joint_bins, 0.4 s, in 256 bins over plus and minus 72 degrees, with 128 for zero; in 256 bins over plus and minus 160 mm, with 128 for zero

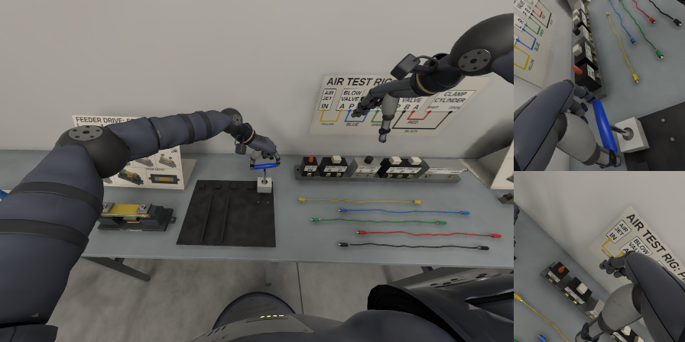R joints 3 111 11 117 95 -60 34, 468 -381 357, 0 0 -100, 100 0 0, 96, tips 15 -12 123, 21 106 124, 4 106 125, -13 107 122, -28 104 102. L joints 92 4 -107 63 128 -46 -48, 563 -124 147, 0 -2 -100, 2 100 -2, 58, tips 15 3 125, 15 -95 126, 7 -45 63, -10 -43 56, -22 -42 51. Torso joints 765. Base. Camera 128 -14 618, 65 -12 -75, -18 -98 0

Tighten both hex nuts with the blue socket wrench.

128 128 128 128 128 128 128 255 128 128 128 128 128 128 128 128 128 128 128 128 128 128 128 124 126 132 121 129 120 116 114 128 128 128 128 128 128 128 128 128 128 128 128 128 128 128 128 128 128 128
